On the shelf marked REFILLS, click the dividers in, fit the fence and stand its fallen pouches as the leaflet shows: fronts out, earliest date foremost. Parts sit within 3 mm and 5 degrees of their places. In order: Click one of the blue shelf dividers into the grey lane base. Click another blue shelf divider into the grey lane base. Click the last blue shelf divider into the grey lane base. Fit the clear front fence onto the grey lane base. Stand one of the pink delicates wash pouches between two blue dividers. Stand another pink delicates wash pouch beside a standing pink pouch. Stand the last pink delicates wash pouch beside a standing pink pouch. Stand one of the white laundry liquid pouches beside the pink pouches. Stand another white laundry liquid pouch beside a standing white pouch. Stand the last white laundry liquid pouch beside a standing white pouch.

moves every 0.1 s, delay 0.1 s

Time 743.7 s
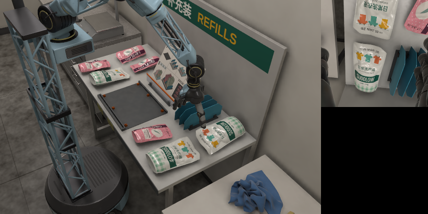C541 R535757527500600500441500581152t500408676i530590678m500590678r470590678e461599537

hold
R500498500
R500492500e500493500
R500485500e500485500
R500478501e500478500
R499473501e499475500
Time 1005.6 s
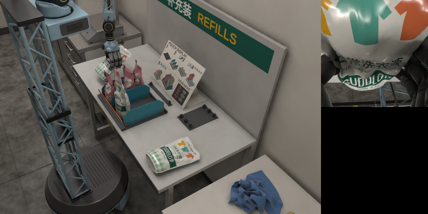C541 R415797702501599489555490417084t500438676i530548678m500545678r470544679e419613714

R509486507508500490500t500514500i500494500m500492499r500491499e529493484
R509486508508500490500t500515500i500493500m500491499e518494490
R516486512511500486500i500493499r500491499e514498493
R525487517514500481500t500513500i500494499m500492499e510506496
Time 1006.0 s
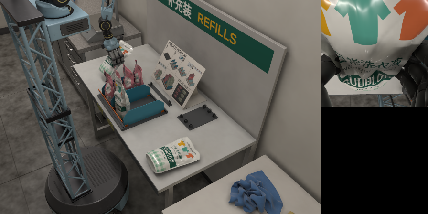C541 R420792706517599499553490416083t500439676i530547678m500545679r470544679e431610708

R530488521516499477500t500512500i500495499m500493499r500492499
R530489522517499476500t500510500i500496500r500493499
R526494519518499475500m500494499
R523498517519499474500t500509500i500497500r500494499
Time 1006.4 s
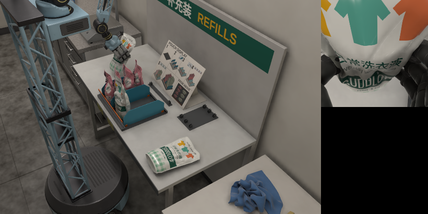C541 R432788714546587519552492415083t500438676i530547678m500545679r470544679e432615709

R517504512519499473500
R511508508519499473500t500511500i500495499r500493499
R506512504519498474500t500513500i500494499m500492499r500491499
R505513501518498475500t500514500e455577506
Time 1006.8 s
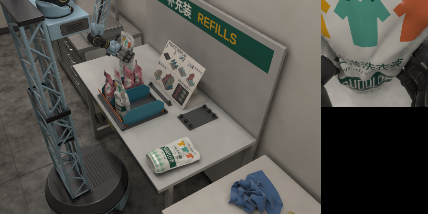C541 R440790720572559538550494414084t500438676i530547678m500545678r470544679e421635715

R503514500516498478500t500513500e451572503
R501513500512498483500t500512500m500493499r500492499e461557499
R500512500507499489500t500511500e476541496
R501510499i500496500r500493499
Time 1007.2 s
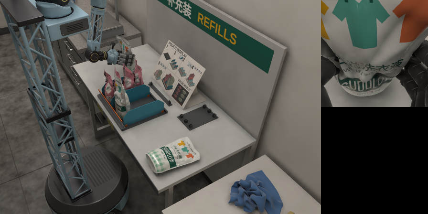C541 R441795721582530548551496414083t500438675i530547678m500545678r470544679e405662716

R501508498t500510500m500494499
R500504499501499500500
R499502499
R499501499500500500500
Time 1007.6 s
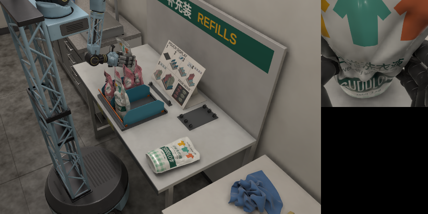C541 R441797721583527549552497414084t500438675i530547678m500545678r470544678e403668715

hold
hold
hold
R502499501499500502500
R504499502498500503500
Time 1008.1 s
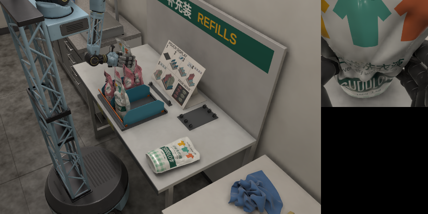C541 R441798721583527549551496414084t500438675i530547678m500545678r470544678e403668715

R506499504497500504500
R505500503497500505500
R504499502
hold
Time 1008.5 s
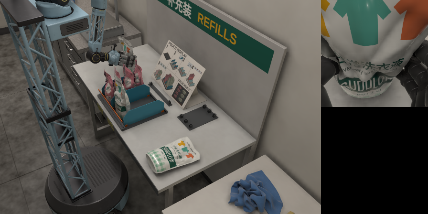C541 R443798722581534547552497414084t500438675i530547678m500545678r470544678e406663716

hold
hold
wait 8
R500502500t500509501i500498500m500496500r500495500
Rt500496504i500512503m500512503r500512503
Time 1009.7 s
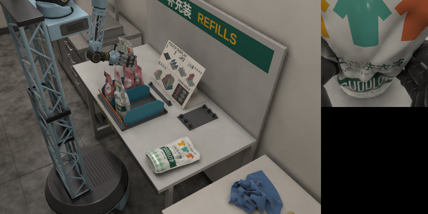C541 R443798722581535547552497414084t500438675i530547678m500545678r470544678e406662716

R500500500t500477503i500527503m500528503r500529503
Rt500472500i500538499m500540498r500542498
R501500500i500530496m500533495r500534496
Rt500488497i500519495m500518496r500518496
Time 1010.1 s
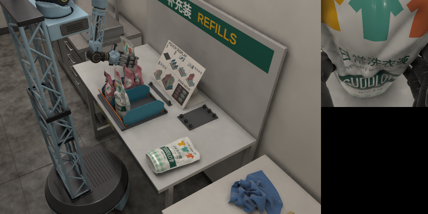C541 R443798722581535548552497414134t500416678i530576681m500574682r470573682e406663716

Rt500493497i500505499m500505499
Rt500496497i500499500
Rt500500499i500497501
Rt500502501m500499500
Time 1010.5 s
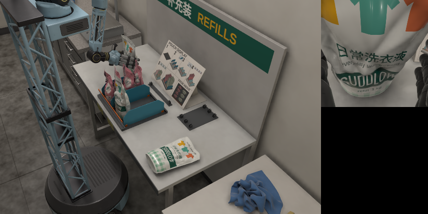C541 R443798722581535547552497414152t500405675i530592678m500591678r470591678e406663716

Rr500499500
R500500500
R500500501
hold
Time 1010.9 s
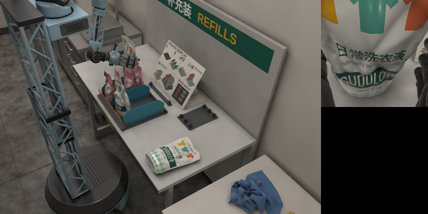C541 R443798722581534547552497414152t500406675i530591678m500590678r470590678e406663716

R499499501
hold
R499499501
R499500501
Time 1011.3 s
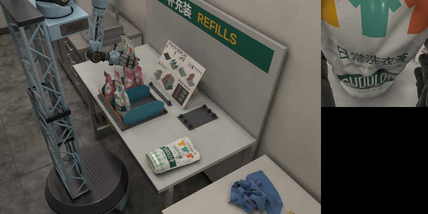C541 R443798723581534547552497414152t500407676i530591678m500590678r470590678e406663716

R499500501
R499500501
R498499500
R496498498
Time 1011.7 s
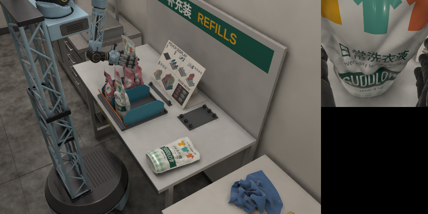C541 R443798723581534547552497414152t500407676i530591678m500590678r470590678e406662716

R493497496
R489496493
R485494491
R481489488e489496504
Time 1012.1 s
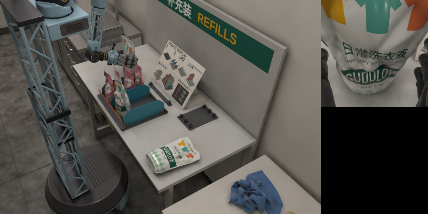C541 R440797722581535547552497414152t500407676i530591678m500590678r470590678e405662716

R479485487
R479483488
R482484490
R488489492
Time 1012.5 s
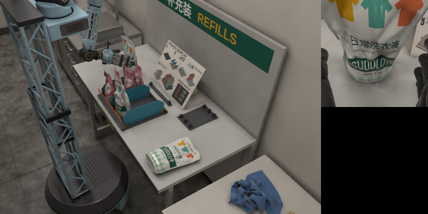C541 R432791717581535548552497415152t500407676i530591678m500590678r470590678e401659718

R493494495
hold
hold
hold
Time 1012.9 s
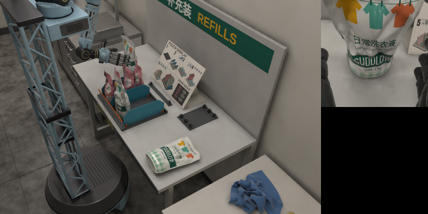C541 R428788715581535548552497414152t500407676i530591678m500590678r470590678e400658719

Ri500501500r500502500
Ri500508496r500509496
Ri500517491r500517491
Ri500523487r500527483
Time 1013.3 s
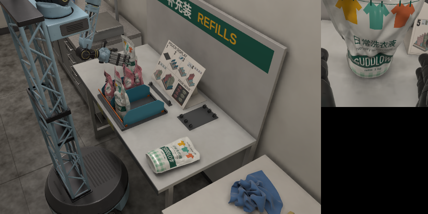C541 R428788715581534547552497414152t500407676i530595676m500590678r470595676e400658719

Rr500524485
Ri500516489r500514490
Ri500511491r500507494
Ri500508493
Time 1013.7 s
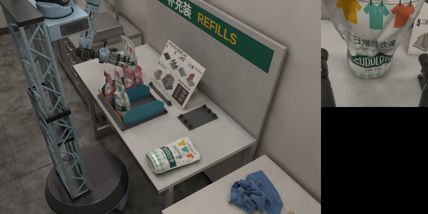C541 R428788715581534547552497414152t500407676i530619662m500590678r470621660e400658719

Rr500503497
R500498500499499501500t500503500m500497500r500505495
R500494499498498502500t500507500m500493500r500506495
R501486499495497504500t500509500m500491500
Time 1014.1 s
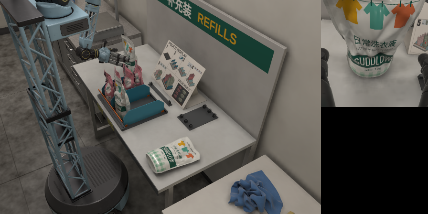C541 R428788715580536548552496415152t500409676i530625657m500588678r470619662e400658719

R500477498491494507500t500510500m500490500
R501469497487491510500t500510500m500490500e520438503
R501464495484488511500t500508500m500490500e539431495
R502462494483486511500t500507500m500490500e558429483
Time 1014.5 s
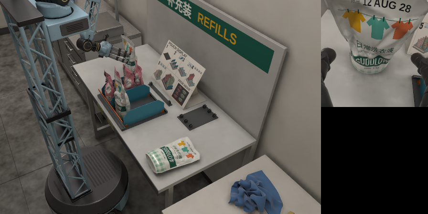C541 R428779714571550549561491421130t500422677i530625657m500575678r470625657e404642720

R503462495484484510500t500506499m500490500e567430473
R503463497484482509500t500507499m500489500e564430466
R502464498484480509500t500507500m500489500e561430458
R501464500484478508500t500508500m500489500e558429450
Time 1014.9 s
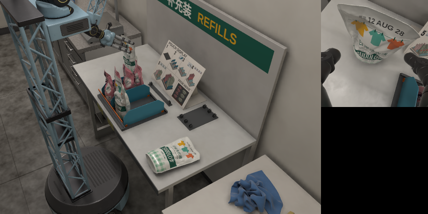C541 R428764713552570549578484440109t500429676i530625657m500562678r470625657e428614711

R504467501483476507500t500508500m500489500e553431444
R507472504483474507500t500509500m500489500e534433449
R510476508483473506500t500509500m500489500e517437458
R511483510483472505500t500509500m500488500e499446471
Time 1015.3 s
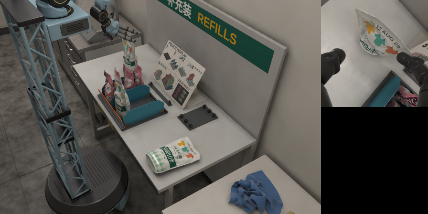C541 R429752713529584545594482473087t500438676i530625657m500548678r470625657e445587691

R513488512482472504500t500509500m500488500e487455482
R515492513482473503500t500509500m500495500e478466494
R516494515483473502500t500509500m500495500e474475503
R516497516483473502500t500510500
